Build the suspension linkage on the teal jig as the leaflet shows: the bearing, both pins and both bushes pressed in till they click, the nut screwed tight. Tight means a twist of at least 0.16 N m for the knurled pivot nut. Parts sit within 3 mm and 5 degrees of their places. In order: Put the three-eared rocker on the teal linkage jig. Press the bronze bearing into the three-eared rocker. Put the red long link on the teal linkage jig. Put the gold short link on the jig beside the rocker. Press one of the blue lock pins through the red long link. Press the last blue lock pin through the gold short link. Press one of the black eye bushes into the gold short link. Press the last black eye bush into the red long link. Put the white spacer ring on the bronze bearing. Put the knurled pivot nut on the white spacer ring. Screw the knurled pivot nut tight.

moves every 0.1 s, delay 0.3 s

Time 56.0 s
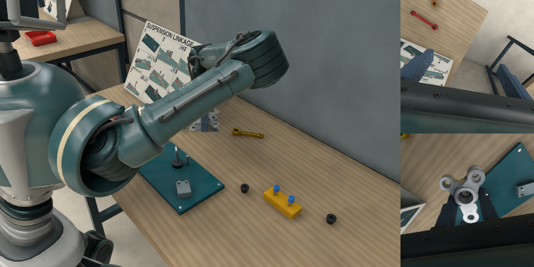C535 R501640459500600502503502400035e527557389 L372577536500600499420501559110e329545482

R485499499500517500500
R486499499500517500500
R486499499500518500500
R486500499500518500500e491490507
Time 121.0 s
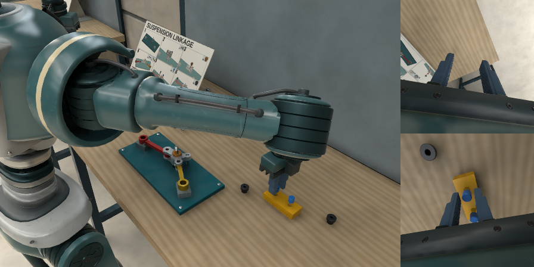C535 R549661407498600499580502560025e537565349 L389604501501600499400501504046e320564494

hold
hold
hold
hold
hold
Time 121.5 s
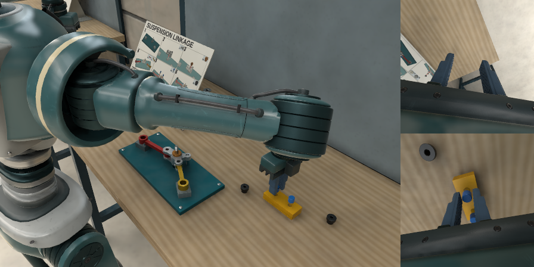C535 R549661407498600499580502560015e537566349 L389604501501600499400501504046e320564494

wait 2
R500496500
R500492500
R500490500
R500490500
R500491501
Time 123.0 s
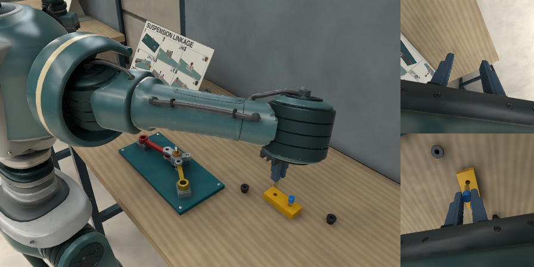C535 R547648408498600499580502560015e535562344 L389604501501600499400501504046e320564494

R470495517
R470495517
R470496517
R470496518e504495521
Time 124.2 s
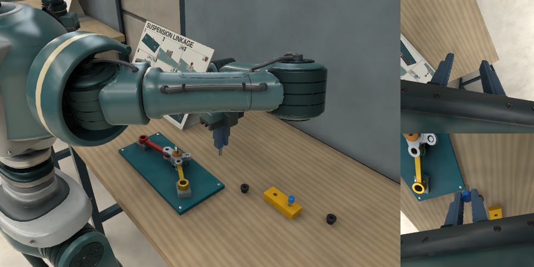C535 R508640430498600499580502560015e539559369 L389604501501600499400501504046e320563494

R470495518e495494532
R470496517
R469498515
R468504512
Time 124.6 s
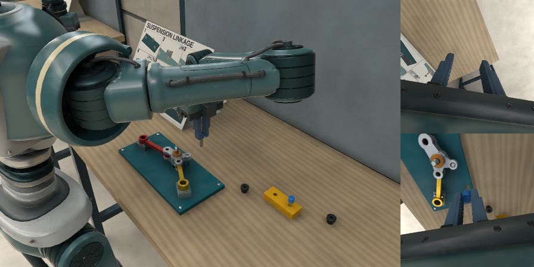C535 R497638436498600499580502560015e538559379 L389604501501600499400501504046e320563494

R469509509
R472513505
R475515503
R484516501
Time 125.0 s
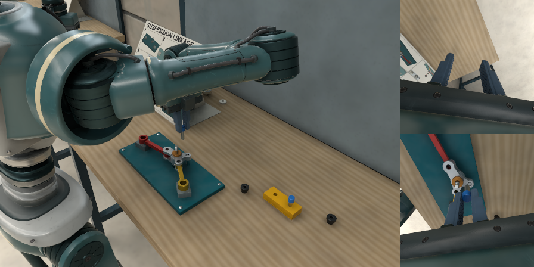C535 R481638443498600498580502560015e533559397 L389604501501600499400501504046e320563494

R494514500
R499508500
hold
hold
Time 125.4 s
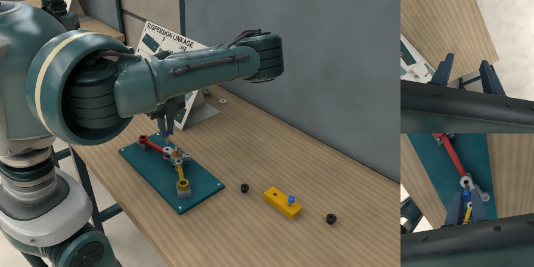C535 R472644445498600499580502560015e530563403 L389604501501600499400501504046e320563494

hold
R501501500
R501502500
R500503500
R500504500
R500504500
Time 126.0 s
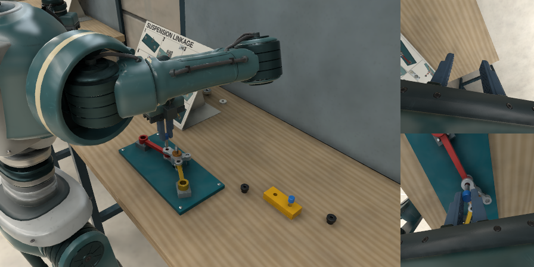C535 R472646445498600499580502560015e530565403 L389604501501600499400501504046e320563494

R501503500
R501503500
R500503500
R500502500
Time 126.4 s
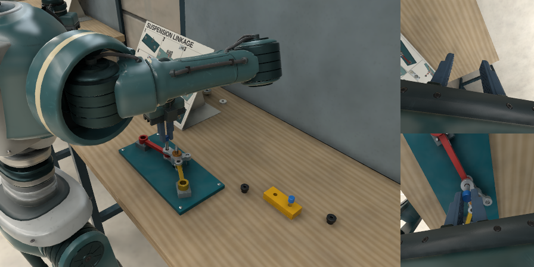C535 R472648445498600499580502560015e530565403 L389604501501600499400501503046e320563494

R500502500
hold
hold
hold
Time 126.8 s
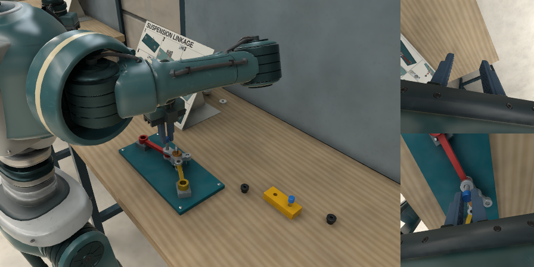C535 R472649445498600499580502560015e530566403 L389604501501600499400501504046e320563494

R500501500
hold
R500503500
R500505500
R500505500
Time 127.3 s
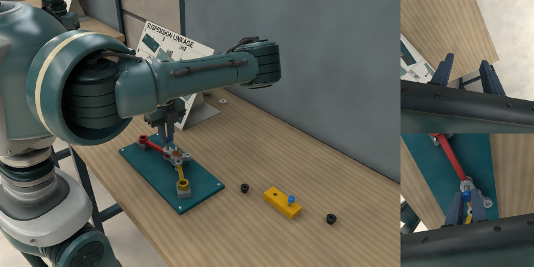C535 R472650445498600499580502560015e530566403 L389604501501600499400501504046e320563494

R500503500e499499502
R500503500e499499502
R500503500e500499501
Re500502500
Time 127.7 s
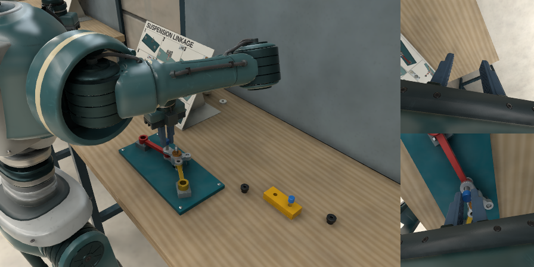C535 R472651445498600499580502560015e530567404 L389604501501600499400501504046e320563494

hold
hold
hold
R501502500
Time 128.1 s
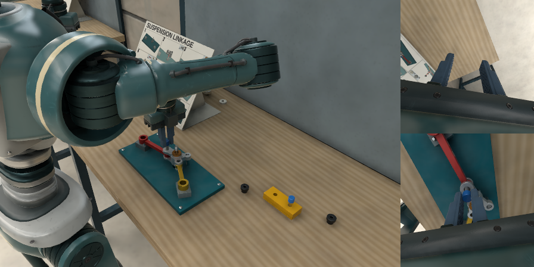C535 R472652445498600499580502560015e530567404 L389604501501600499400501504046e320563494

R501503500
R500504500
R500505500
R500505500
R500505500
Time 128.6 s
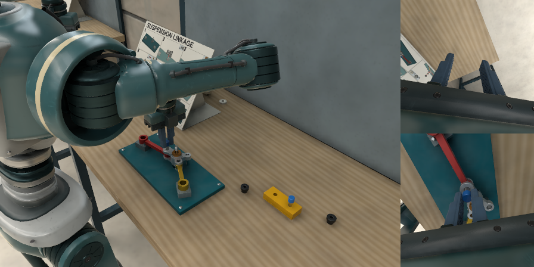C535 R472653445498600499580502560015e530568404 L389604501501600499400501504046e320563494

R500505500
R500505500
R500505500
hold
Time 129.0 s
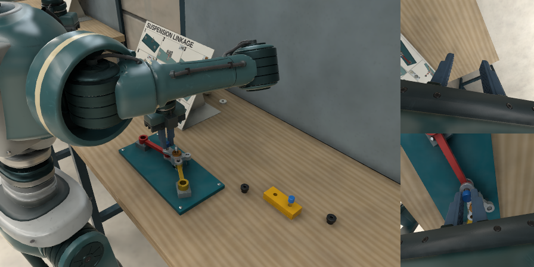C535 R472653445498600499580502560015e529568404 L389604501501600499400501504046e320563494

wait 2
R500503499499500500500
R499502499499500499500
R499501500499500498500
hold
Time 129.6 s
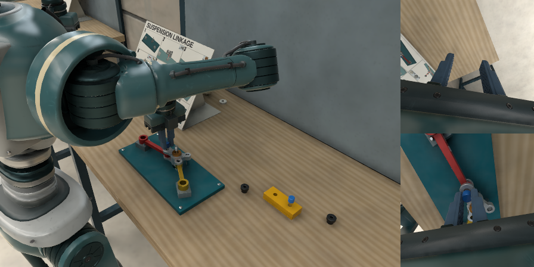C535 R472654445498600499580502560015e529569404 L389604501501600499400501503046e320563494

R499501500499500499500
hold
R499502500
R500503500
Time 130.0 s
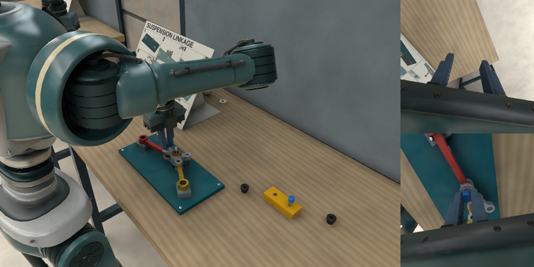C535 R472654445500600497580501560015e528568406 L389604501501600499400501503046e320563494

R500504500
hold
R500505499
hold
hold
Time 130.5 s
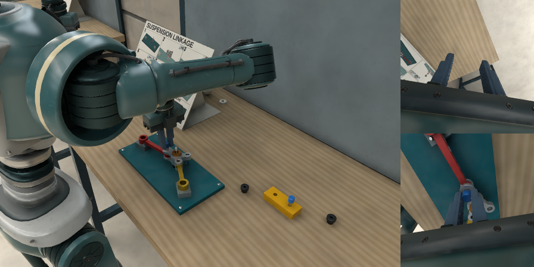C535 R472654445501600497580501560015e528569406 L389604501501600499400501504046e320563494

hold
R500505499
R500506499
R500506500
R500506500
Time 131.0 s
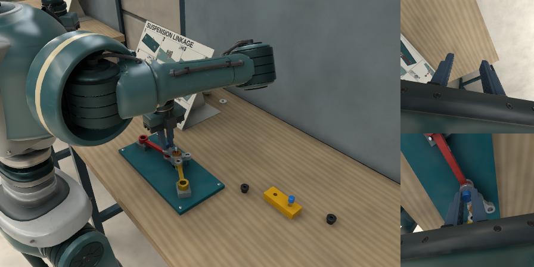C535 R472655445501600497580501560015e528569406 L389604501501600499400501504046e320563494

R500506500
R500506500
R500506500
R500506500
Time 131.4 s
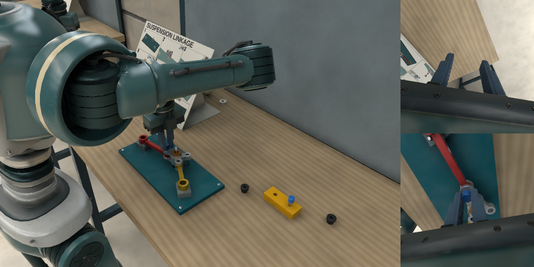C535 R472656445501600497580501560015e528570406 L389604501501600499400501504046e320563494

R500506500
R500507500
hold
hold
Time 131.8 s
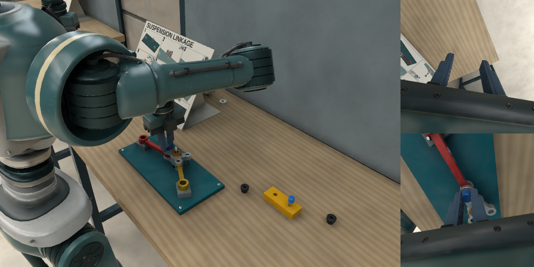C535 R472657445501600497580501560015e528570406 L389604501501600499400501504046e320563494

hold
hold
R501505500500500501500
R500503500
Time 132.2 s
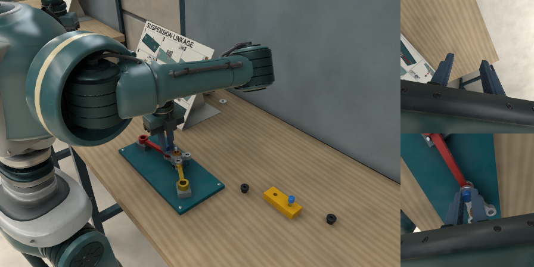C535 R472657445501600497580501560015e528570407 L388604501501600499400501504046e320563494

R500502500
R500500500501500501500
R500499500
R500498500501500502500
R500497500
